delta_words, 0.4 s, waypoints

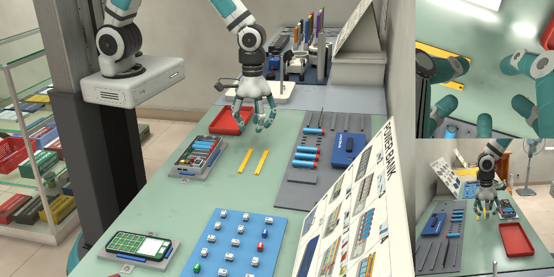R 100 511 1133, -2 100 -8, 82 6 57, 61, tips 0 -39 147, 37 -12 147, 23 31 147, -23 31 147, -37 -12 147. Base. Camera 1343, -3 44 90, 100 7 0

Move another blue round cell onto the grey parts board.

R left 139 down 4 near 28 tipaway 0 open 1t500500500i501500500m500500500r500500500l500500500 B500500500
